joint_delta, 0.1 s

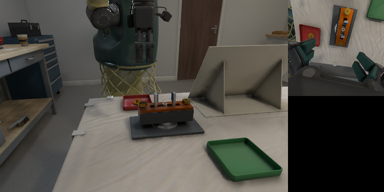R joints 153 7 -1 118 -10 -35 124, 646 -270 237, 0 0 -100, 87 -50 0, 112. Torso joints 591. Base. Camera 1126 -552 334, -80 47 -37, 51 86 -1

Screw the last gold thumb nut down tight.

done
